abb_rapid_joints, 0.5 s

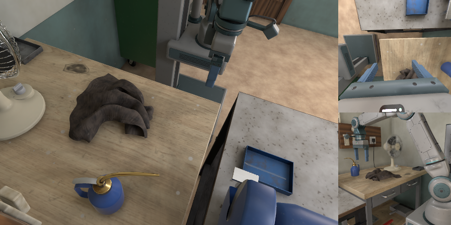R joints 75 21 -8 81 2 79 -86, 141 -513 210, -1 -1 -100, 6 -100 1, 96. Torso joints 330. Camera 162 -979 590, -16 59 -79, 93 36 8
MoveAbsJ [75.1,20.6,-7.7,80.7,2.0,78.7,-86.1], vmax, fine, tool0;
g_MoveTo 96.1;
Set_torso [330.3];

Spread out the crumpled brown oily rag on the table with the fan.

MoveAbsJ [81.5,21.5,-7.1,87.9,-2.3,67.2,-110.2], vmax, fine, tool0;
g_MoveTo 80.1;
